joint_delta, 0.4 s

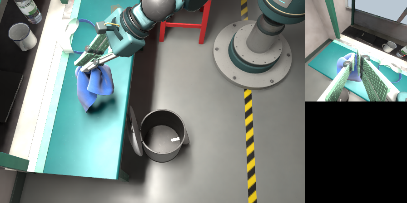R joints 2 35 133 -25 45 -154, 1084 -124 995, 70 -32 -64, -34 -93 9, 7. Torso joints 130. Camera 1170 317 1720, -21 -28 -94, -76 64 -2

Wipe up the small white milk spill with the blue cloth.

R515432549485509522497
